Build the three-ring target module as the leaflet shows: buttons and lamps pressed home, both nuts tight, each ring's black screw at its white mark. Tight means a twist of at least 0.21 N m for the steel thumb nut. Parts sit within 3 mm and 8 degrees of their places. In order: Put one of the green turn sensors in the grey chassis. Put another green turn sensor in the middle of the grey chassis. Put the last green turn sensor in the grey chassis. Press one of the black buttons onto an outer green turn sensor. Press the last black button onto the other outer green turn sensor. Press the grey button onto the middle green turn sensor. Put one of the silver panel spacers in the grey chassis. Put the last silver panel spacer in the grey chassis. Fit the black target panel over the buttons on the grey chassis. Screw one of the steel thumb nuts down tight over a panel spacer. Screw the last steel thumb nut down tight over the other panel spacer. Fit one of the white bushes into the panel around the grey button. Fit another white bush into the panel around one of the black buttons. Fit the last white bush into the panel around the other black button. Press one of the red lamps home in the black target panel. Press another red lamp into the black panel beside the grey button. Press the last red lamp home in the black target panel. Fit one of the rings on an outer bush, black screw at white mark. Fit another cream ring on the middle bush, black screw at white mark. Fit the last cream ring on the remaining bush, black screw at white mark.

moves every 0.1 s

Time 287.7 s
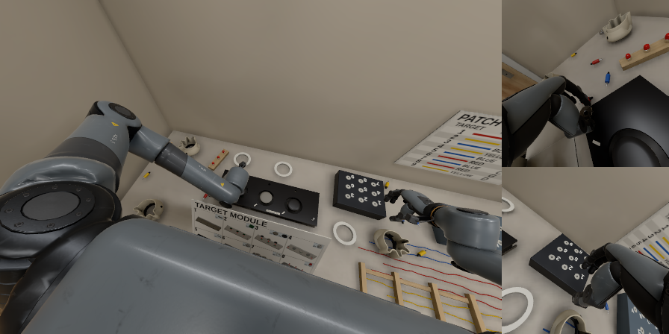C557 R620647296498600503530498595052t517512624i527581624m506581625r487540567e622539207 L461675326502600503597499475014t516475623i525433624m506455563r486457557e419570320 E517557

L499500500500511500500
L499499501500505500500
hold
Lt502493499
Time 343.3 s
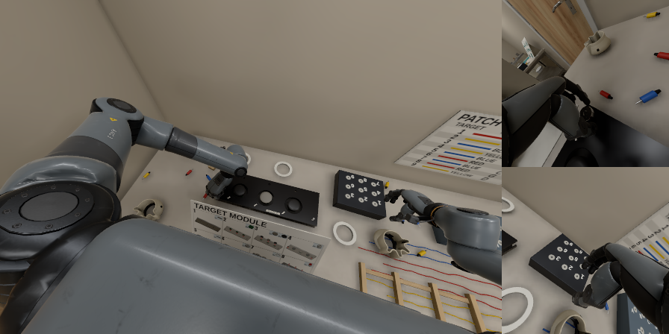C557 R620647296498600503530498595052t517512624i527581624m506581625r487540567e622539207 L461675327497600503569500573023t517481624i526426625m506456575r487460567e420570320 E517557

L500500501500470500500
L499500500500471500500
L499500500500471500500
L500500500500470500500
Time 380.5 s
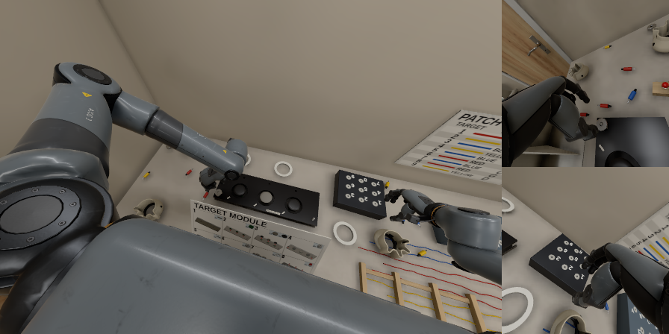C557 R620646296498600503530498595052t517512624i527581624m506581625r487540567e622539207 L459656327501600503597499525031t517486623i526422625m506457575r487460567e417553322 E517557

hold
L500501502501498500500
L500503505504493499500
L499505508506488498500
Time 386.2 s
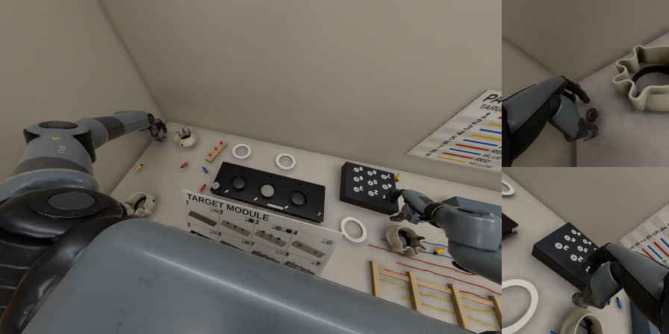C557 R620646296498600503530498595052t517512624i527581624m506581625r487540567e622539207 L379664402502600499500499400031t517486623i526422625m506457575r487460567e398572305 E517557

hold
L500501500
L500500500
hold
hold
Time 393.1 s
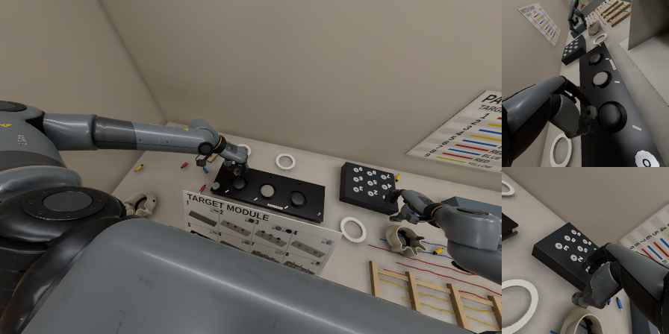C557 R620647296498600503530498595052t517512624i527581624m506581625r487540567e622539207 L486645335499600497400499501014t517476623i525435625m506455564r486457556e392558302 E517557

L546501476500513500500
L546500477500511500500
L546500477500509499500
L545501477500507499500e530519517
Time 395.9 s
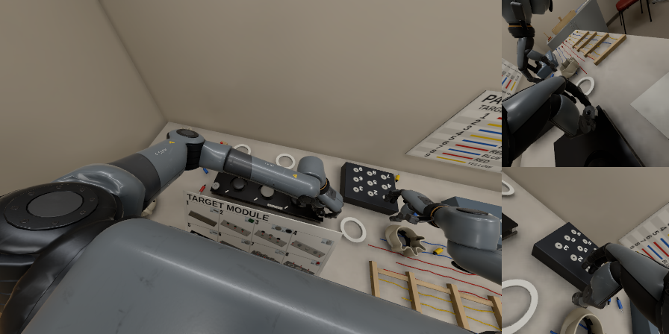C557 R620647296498600503530498595052t517512624i527581624m506581625r487540567e622539207 L562654297499600497407500537014t517476623i525435625m506455564r486457556e454589316 E517557

hold
L500501500
L500501500
hold
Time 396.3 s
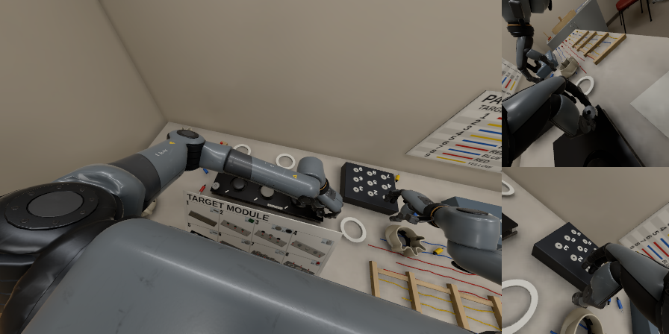C557 R620647296498600503530498595052t517512624i527581624m506581625r487540567e622539207 L562654297499600497407500537014t517476623i525435625m506455564r486457556e454589316 E517557

L500501500
L499501500
L499501499
L500502500
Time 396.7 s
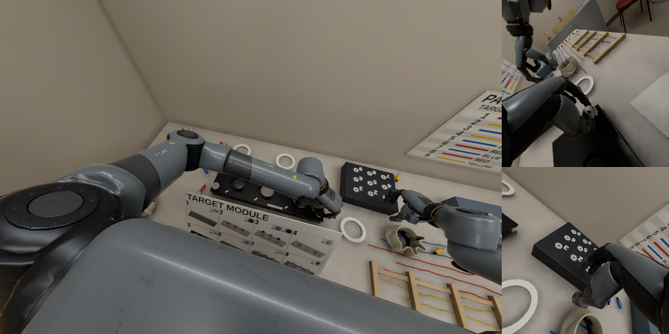C557 R620647296498600503530498595052t517512624i527581624m506581625r487540567e622539207 L562655297499600497407500537014t517476623i525435625m506455564r486457556e454589316 E517557

hold
L500501500
L500501499
L500502499
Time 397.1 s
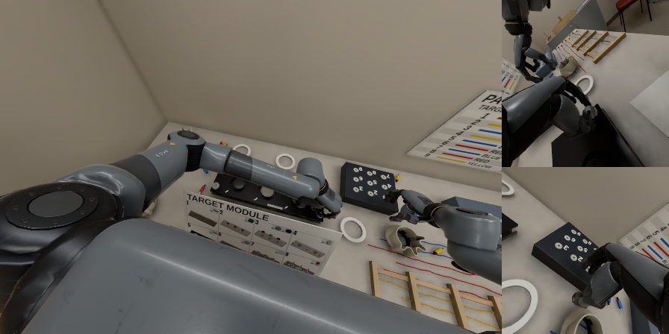C557 R620647296498600503530498595052t517512624i527581624m506581625r487540567e622539207 L562656297499600497407500537014t517476623i525435625m506455564r486457556e454590316 E517557

L500502499
L499502499
hold
L500500500
L499499499
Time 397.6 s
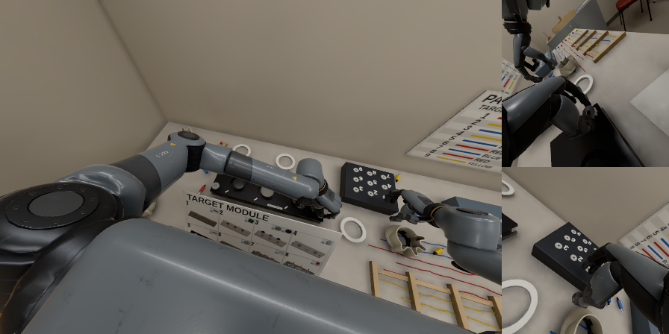C557 R620647296498600503530498595052t517512624i527581624m506581625r487540567e622539207 L562657297499600497407500537014t517475623i525435625m506455564r486457556e454590316 E517557

L499499499
hold
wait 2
L499499499500501501500
L500499499501505501500
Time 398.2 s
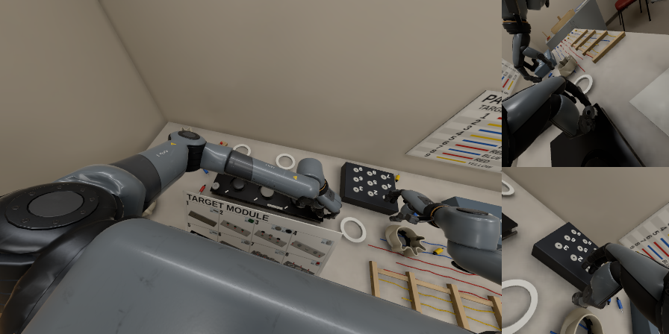C557 R620647296498600503530498595052t517512624i527581624m506581625r487540567e622539207 L562656297498600497407500538014t517475623i525434625m506455564r486457556e454590316 E517557

L500500499501509501500
L500500499501513501500
L500500499500516500500
L500500500500517500500
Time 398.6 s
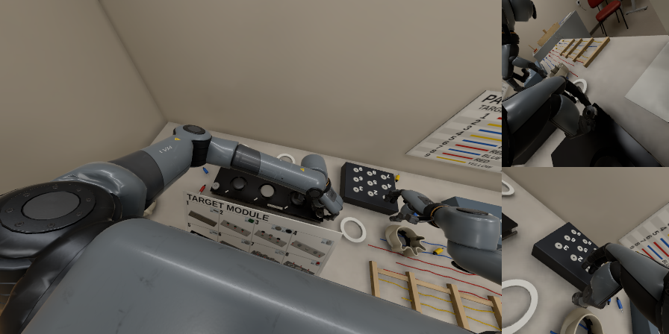C557 R620647296498600503530498595052t517512624i527581624m506581625r487540567e622539207 L563657297498600499418499557014t517475623i525435625m506455564r486457556e459586317 E517557

L501499500500517500500
L500500499500517501500
L500500499500518501500
L500500499500518500500t502482495
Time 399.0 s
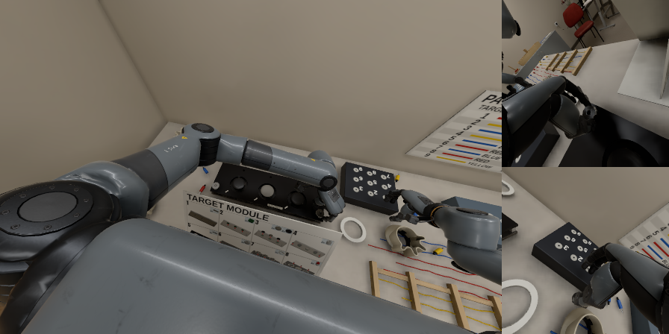C557 R620647296498600503530498595052t517512624i527581624m506581625r487540567e622539207 L563657297497600500436498577014t518476623i525435625m506455564r486457556e465584317 E517557

L500500499500517500500
L500500499500518500500
L500500499500518500500
L500500499500517500500
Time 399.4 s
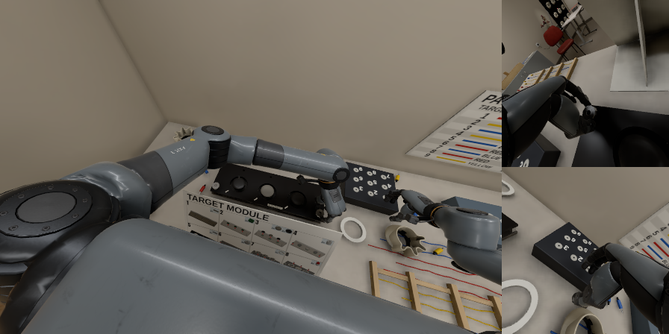C557 R620647296498600503530498595052t517512624i527581624m506581625r487540567e622539207 L563657297497600500459499591014t517476623i525435625m506455564r486457556e472584315 E517557

L500500499500517500500
L499499500500517501500
L499499500500517501500e519493494
L500500500501518500500
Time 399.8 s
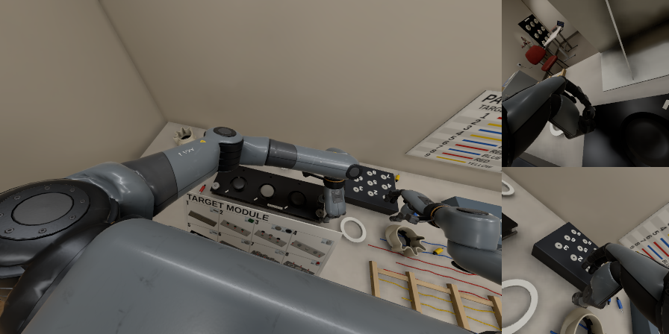C557 R620647296498600503530498595052t517512624i527581624m506581625r487540567e622539207 L563656296497600500485499599014t517475623i525435625m506455564r486457556e480582312 E517557

L499500500501518500500
L499500500500517500500
L499500500500517500500e519491491
L499500500501517500500
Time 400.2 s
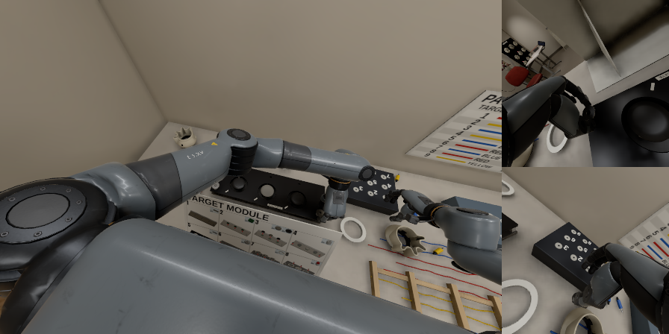C557 R620647296498600503530498595052t517512624i527581624m506581625r487540567e622539207 L563657296498600501512499599014t517475623i525435625m506455564r486457556e488580308 E517557

L499500500501517500500e519491489
L499499500500518500500
L499500500500518501500
L500500500501517501500
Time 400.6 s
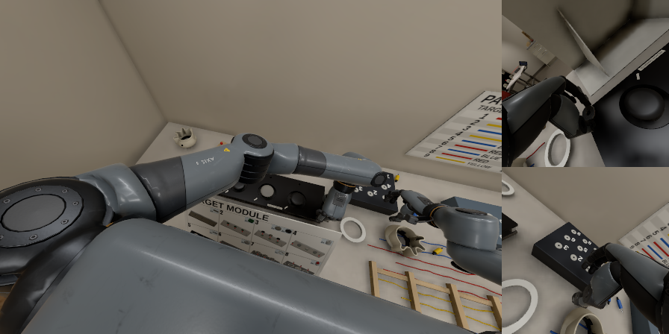C557 R620647296498600503530498595052t517512624i527581624m506581625r487540567e622540207 L563657296498600502538499593014t516475623i525435625m506455564r486457556e496578302 E517557

L500499500501516500500
L499500501501512500500
L500500501500506500500
hold
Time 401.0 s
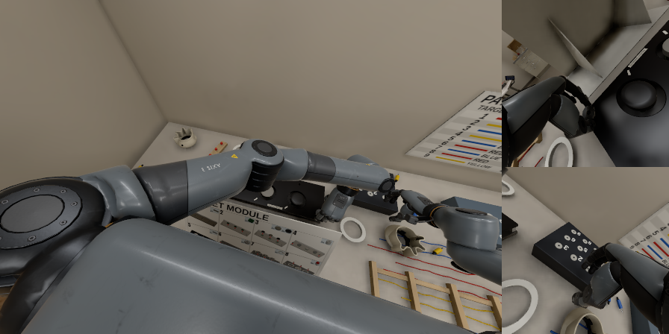C557 R620647296498600503530498595052t517512624i527581624m506581625r487540567e622540207 L563657296498600502551499586014t517475623i525434625m506455564r486457556e500577297 E517557

hold
Lt503487497i499514496
Lt501496499i500505499
Lt500501500i500499500
Lt500501500i500499500
Lt500502500i500499500
Lt500502500i500499500
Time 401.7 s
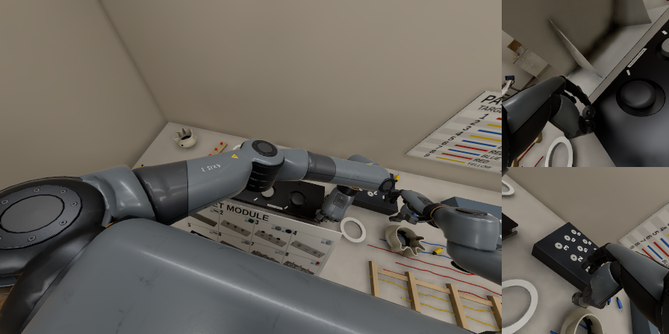C557 R620647296498600503530498595052t517512624i527581624m506581625r487540567e622539207 L563657296498600502551499586017t516477623i525431625m506455564r486457556e500577296 E517557

Lt500505500i500495499m500500502r500501502
Lt500504500i500494499m500501505r500502506
Lm500501507r500503506
Li500498500m500501507r500502507
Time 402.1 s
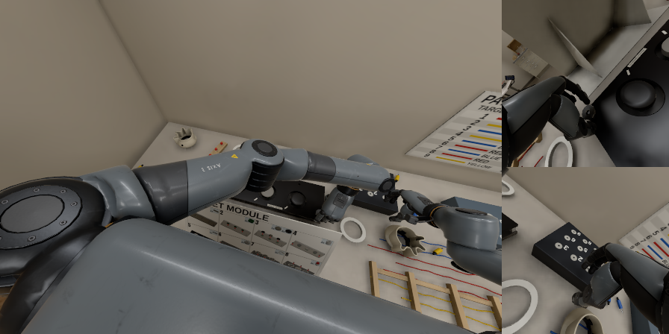C557 R620647296498600503530498595052t517512624i527581624m506581625r487540567e622539207 L563657296498600502551499586024t516481623i526426624m506457570r487460562e500577297 E517557

L499500500500499499500m500500506r500501505
L500500500500492499500r500500504
L500500501500484500500
L500501501500477500500i500501500e481502520
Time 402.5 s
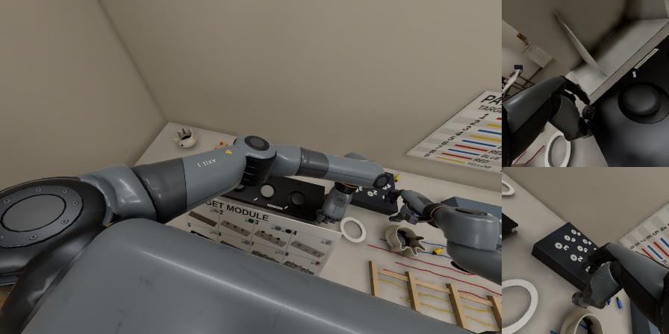C557 R620647296498600503530498595052t517512624i527581624m506581625r487540567e622539207 L563657296498600503536498593024t516481623i526426625m506457574r487460566e497578300 E517557

L500501501500471500500
L500500502499468500500
L500499501499467499500
L500500501500467500500e467502522
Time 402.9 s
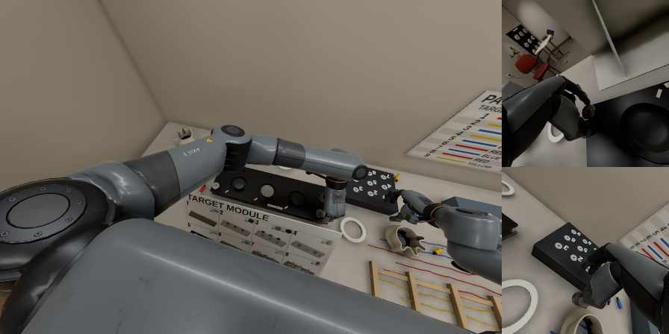C557 R620647296498600503530498595052t517512624i527581624m506581625r487540567e622539207 L563657297497600502487498599023t516481623i526427625m506456574r487460566e484580310 E517557

L500500501500467500500
L500499501499468499500
L499500501499468499500e470497514
L499501502500467500500
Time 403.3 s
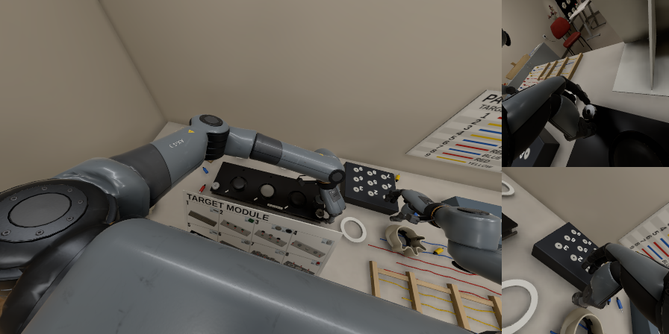C557 R620646296498600503530498595052t517512624i527581624m506581625r487540567e622539207 L563657297497600500442498581023t516481623i526427625m506456574r487460566e471579318 E517557

L499500502501467500500
L499500501501468499500
L499500500500469499500
L499500500499474499500
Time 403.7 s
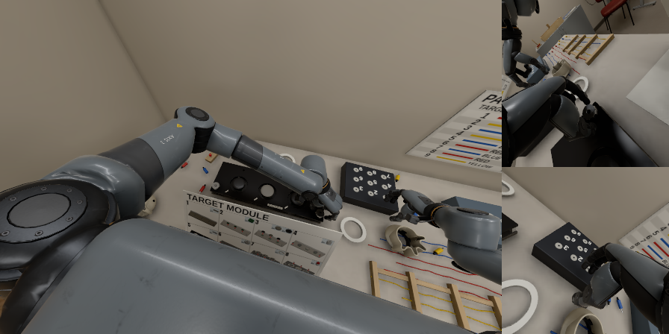C557 R620647296498600503530498595052t517512624i527581624m506581625r487540567e622539207 L562657298497600498411498545023t516481623i526427625m506456574r487460566e462576322 E517557

L499500500500481499500
L500500499500489500500
L500500500
hold
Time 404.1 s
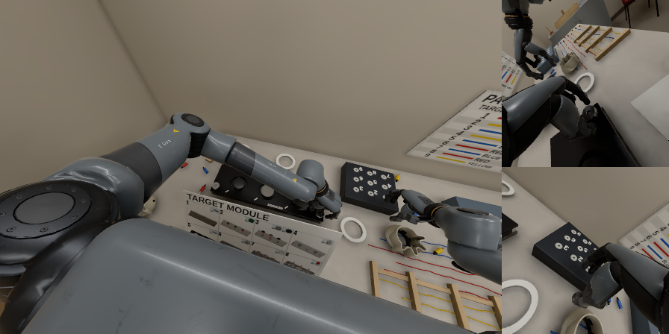C557 R620647296498600503530498595052t517512624i527581624m506581625r487540567e622539207 L562657297498600498405498532023t516481623i526427625m506456574r487460566e458580321 E517557

hold
Lt501496500i500504500
hold
Lt500496500
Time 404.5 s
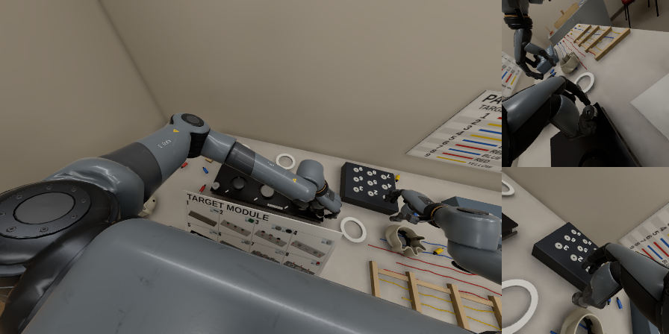C557 R620647296498600503530498595052t517512624i527581624m506581625r487540567e622539207 L562657297498600498405498532019t517478623i526430625m506456574r487460566e458580321 E517557

Lt500497500i500503500
Lt500497500
Lt500495499i499505499
Lt502482496i499517495m500500497r500500498
Lt502477493i498522492r500500497
L500500500500503500500t502480494i498520493m500500497
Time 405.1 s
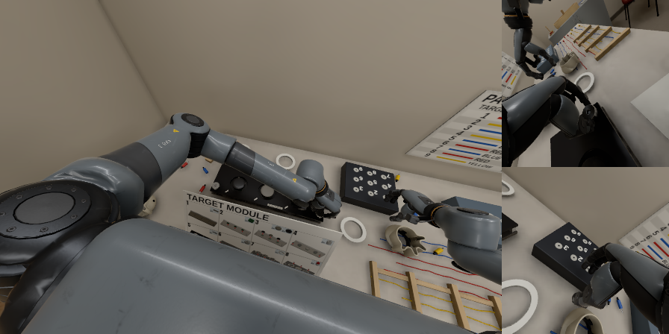C557 R620647296498600503530498595052t517512624i527581624m506581625r487540567e622539207 L562657298498600498406498533013t516474623i525433624m506456572r487460564e458580321 E517557

L500500500500508499500t503480495m500500497r500500497
L501500500500514499500t504483496i499517495m500500497r500500497
L501500500500520500500t504485497i499515496m500500497
L501500500500523501500t503487497i499514496m500500497r500500497
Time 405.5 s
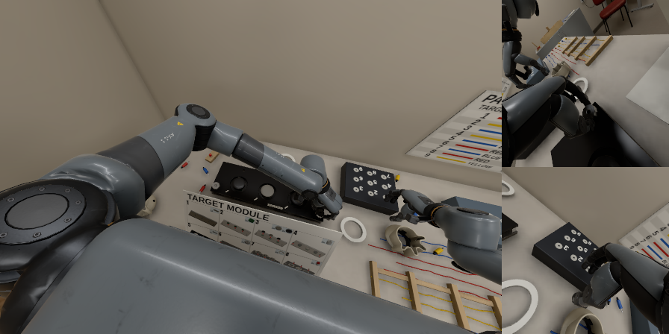C557 R620646296498600503530498595052t517512624i527581624m506581625r487540567e622539207 L563657298498600499414499551013t516474623i525433624m506456569r487460561e463575322 E517557

L501500499500523501500t502488497i499513496m500500497
L500500499500524500500t502490498i499512497m500500497r500499497
L500500499500524500500t501491498i499509497m500500497
L500500499500523500500t501492499i499508498m500499498r500499498
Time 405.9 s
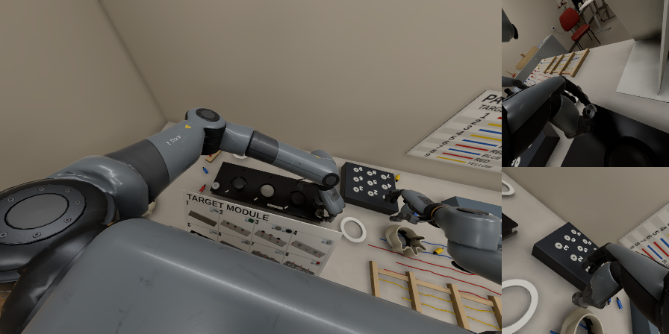C557 R620647296498600503530498595052t517512624i527581624m506581625r487540567e622539207 L563657297498600500441499581014t516475623i525433624m506456565r487459558e469576320 E517557

L500500499500523500500t501493499i499508498r500499499
L500500499500524500500t502493499i499509498m500499499r500499499
L500500499500524501500r500499499
L500500499500523501500e524498488
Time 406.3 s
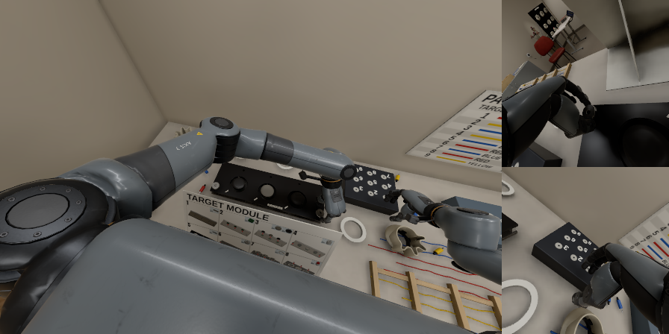C557 R620647296498600503530498595052t517512624i527581624m506581625r487540567e622539207 L563657297498600500473499596015t517475623i525433625m506455563r486458557e477578315 E517557

L499500499500523500500i499508498
L499500500500523500500t501494498i499507498
L499500500500523500500t501494499
L499501499501523500500
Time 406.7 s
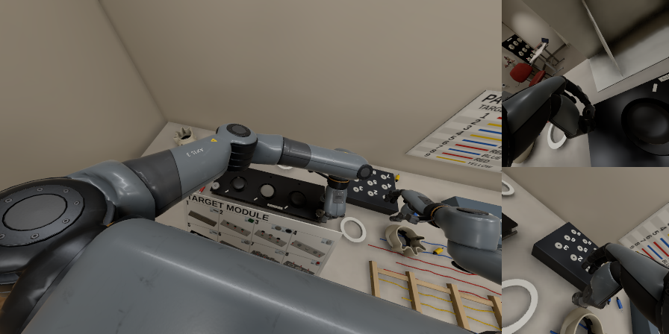C557 R620647296498600503530498595052t517512624i527581624m506581625r487540567e622539207 L563657297498600501508500600015t517475623i525432625m506455563r486458556e487578309 E517557

L499501499501524500500t501491498i499511497
L499500500501524501500t502488497i499513496
L499500500500523501500t502487497
L499501500500519500500i499514496
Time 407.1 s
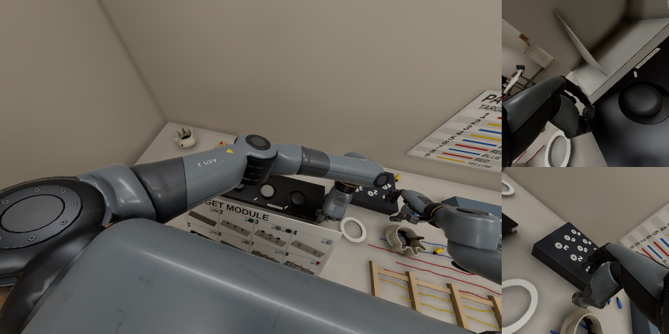C557 R620647296498600503530498595052t517512624i527581624m506581625r487540567e622539207 L563657296498600501542500591014t516475623i525433624m506455563r486458556e497577300 E517557

L499500501501511500500
L499500501t503487497i499514496
hold
hold
hold
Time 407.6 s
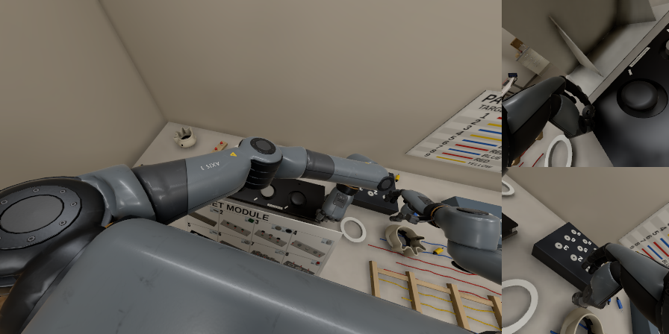C557 R620647296498600503530498595052t517512624i527581624m506581625r487540567e622539207 L563657296498600502548499588014t516474623i525433624m506455563r486458556e500577298 E517557

Lt501494499i499507499
Lt499500500i500501500
Lt500501500i500499500
Lt500502500i500499500
Lt501502500i500498500
Lt501503500i500498500
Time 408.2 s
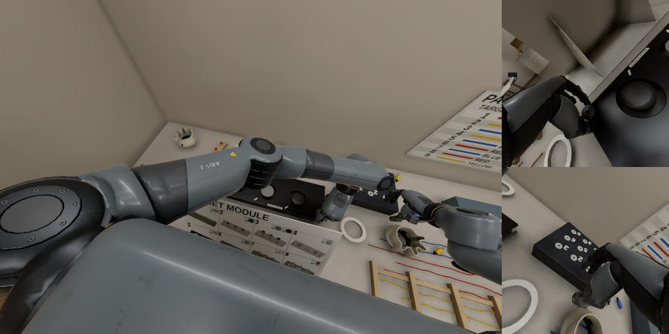C557 R620647296498600503530498595052t517512624i527581624m506581625r487540567e622539207 L563657296498600502548499588018t515477623i526430625m506455563r486458556e500577298 E517557

Li500497500
Lt500502500i500498500m500500501r500500501
Lt500502500m500501505r500501505
Lm500502507
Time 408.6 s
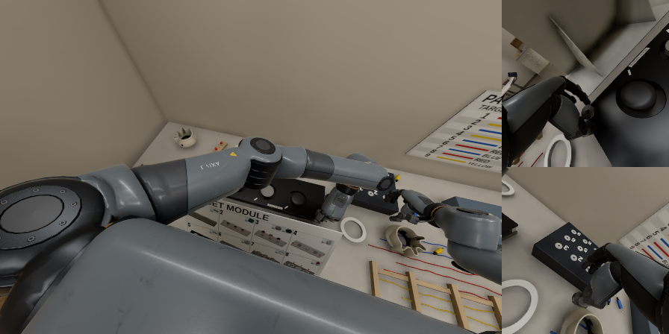C557 R620647296498600503530498595052t517512624i527581624m506581625r487540567e622539207 L563657296498600502548499588021t516480623i526427625m506456566r487458559e500577298 E517557

L500499500500496500500t501502500i500499500m500501508r500501505e499497503
L500499500500489500500m500500506r500501505
L500499501500481500500m500499504r500501505
L500500501499473500500
